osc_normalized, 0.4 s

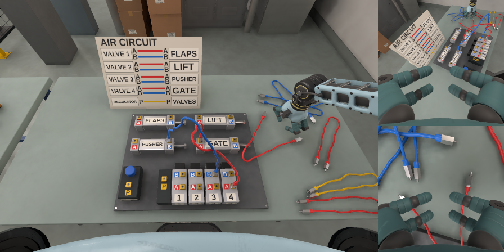R 524 -399 870, 5 -12 -99, -92 -40 0, 26, tips 19 -21 109, 19 21 109, -19 21 109, -19 -21 109. L 382 382 1241, 45 -60 -66, -86 -50 -13, 26, tips 19 21 109, 19 -21 109, -19 -21 109, -19 21 109. Base. Head 0 57. Camera 123 1 1478, 54 0 -84, 0 -100 0

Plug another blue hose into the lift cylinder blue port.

[-0.018, 0.007, 0.014, -0.003, -0.005, 0.000, 0.53, 0.000, 0.000, 0.000, 0.000, 0.000, 0.000, 0.000, 0.000, 0.000, 0.000, 0.000, 0.000, -0.024, 0.011, 0.004, -0.004, -0.005, 0.000, 0.53, 0.000, 0.000, 0.000, 0.000, 0.000, 0.000, 0.000, 0.000, 0.000, 0.000, 0.000, 0.000, 0.216, -0.126, 0.001, 0.000, 0.000]
